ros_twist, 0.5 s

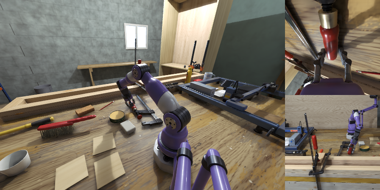R 325 -320 26, -2 -48 -88, 71 61 -35, 39. Camera 28 312 438, 27 -86 -43, -95 -30 0

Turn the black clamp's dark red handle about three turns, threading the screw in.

twist: {linear: {x: -0.013, y: -0.006, z: 0.000}, angular: {x: 0.92, y: -1.07, z: 0.00}}
gripper: {position: 0.039}
